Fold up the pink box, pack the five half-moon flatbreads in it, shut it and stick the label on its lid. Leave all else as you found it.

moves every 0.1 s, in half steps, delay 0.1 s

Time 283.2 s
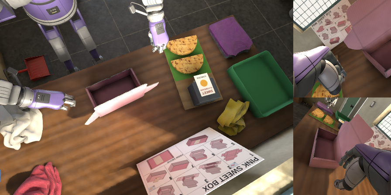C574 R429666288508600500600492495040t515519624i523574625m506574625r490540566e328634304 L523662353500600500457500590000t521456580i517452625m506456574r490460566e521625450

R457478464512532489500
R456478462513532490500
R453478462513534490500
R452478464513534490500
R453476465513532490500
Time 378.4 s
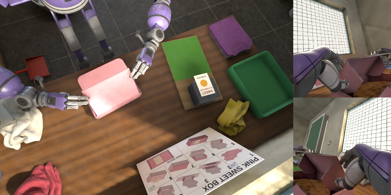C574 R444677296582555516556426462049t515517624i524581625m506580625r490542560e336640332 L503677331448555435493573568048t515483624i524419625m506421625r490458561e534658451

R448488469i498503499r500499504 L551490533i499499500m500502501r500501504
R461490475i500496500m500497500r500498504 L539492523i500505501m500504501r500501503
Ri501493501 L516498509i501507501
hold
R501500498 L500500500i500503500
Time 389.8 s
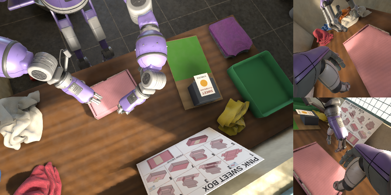C574 R456668298510598514581500441042t515518625i523578625m506574625r490540566e359606323 L497682292504600494585500553040t515480624i524426626m506424626r490460566e506626377

R478486473500482500500t501515497i500491499m500494498r500501498 L507478504t501487497i499506498m500508498r500500498
R494496492t500502500i500497500m500498500r500501500 L503494503t500499500i500501500m500501500r500500501
R500500500500498500500t500507498i500495499m500495499 Lt500495499i500504500m500503500r500500499
R502500501t501517495i499490498m500489497r500500498 Lt499507501i500498501m500498501r500500501
Rt500501500i500499500m500499500r500499500
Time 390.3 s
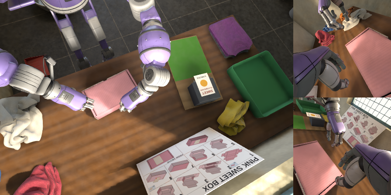C574 R452666293509598515587500451026t516528623i523569625m506568624r490541566e357608323 L498678293503600494585500553027t516473623i524431625m506430625r490460566e507624377

Rt500506499i500497500m500497500r500500498
Rt499487503i501505501m500507502r500500502
hold
L499504502496500505500
L499508502492502512500
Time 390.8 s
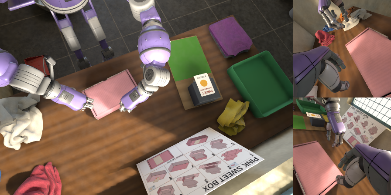C574 R452666293509598515587500451027t515526624i524568625m506568625r490541566e357608323 L498678293503600494585501553034t515478624i523428625m506428625r490460566e508625378

L502512504487502521500e524520518
L505512507482500530500e535524530
L512512510476496537500e546532539
L524508512469490542500e554542551
L539502515465484541500e556546564
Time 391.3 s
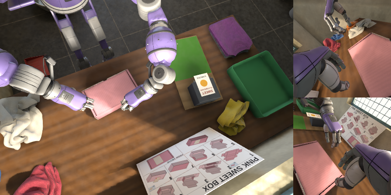C574 R452665293509598515587500451030t515524624i524569625m506569625r490541566e357608323 L499681294478595477580531551035t515478624i523428625m506428625r490460566e518632387

L558496521462476541500e558550574
L582492528461466540500e558548586
L605492537462456536500e553546598
L626492550465448531500e547540608
L638496563474442525500e540534613
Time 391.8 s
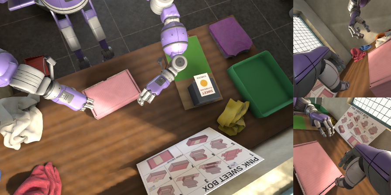C574 R452665293509598515587500451030t515524624i524569625m506569625r490541566e357608323 L520678300463568437545572552035t515478624i523428625m506428625r490460566e533644411

L646502578480440520500e533524615
L646506591488440514500e524512616
L637510599495442509500e517500609
L627512607503446505500e511494604
L606512604509454505500e504484593
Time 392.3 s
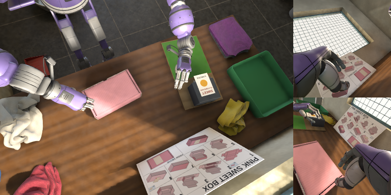C574 R452665293509598515587500451030t515524624i524569625m506569625r490541566e357608323 L559679323496556417504583556035t515478624i523428625m506428625r490460566e539646442

L587512601510462503500e501480582
L566510589511470502500e497478571
L549506571511476502500e497480553
L537504558511482502500
L523504541510488501500
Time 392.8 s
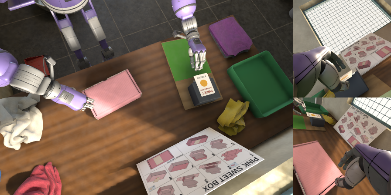C574 R452665293509598515587500451030t515524624i524569625m506569625r490541566e357608323 L580682347518564426484576562035t515478624i523428625m506428625r490460566e538640459

L510502522506494500500
hold
L502500501
hold
hold
